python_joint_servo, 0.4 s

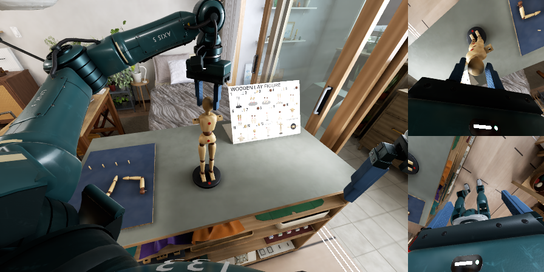R joints 94 37 -60 121 -69 116 -90, 326 -133 363, 0 0 -100, 0 -100 0, 110. L joints 106 49 -85 91 -79 106 -135, 480 260 352, 1 -1 -100, -1 100 -1, 45. Torso joints 491. Base. Head 31 38. Camera 103 45 571, 67 41 -62, 52 -86 0
right.servo_j([1.642, 0.641, -1.042, 2.109, -1.201, 2.018, -1.571])
right.gripper.move(0.110)
left.servo_j([1.855, 0.847, -1.485, 1.589, -1.372, 1.852, -2.355])
left.gripper.move(0.045)
torso.move(0.491)
base.move(0.000, 0.000, 0.000)
head.move(0.545, 0.671)

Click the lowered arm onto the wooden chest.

right.servo_j([1.641, 0.641, -1.042, 2.111, -1.201, 2.018, -1.571])
left.servo_j([2.008, 0.798, -1.589, 1.493, -1.285, 1.882, -2.405])
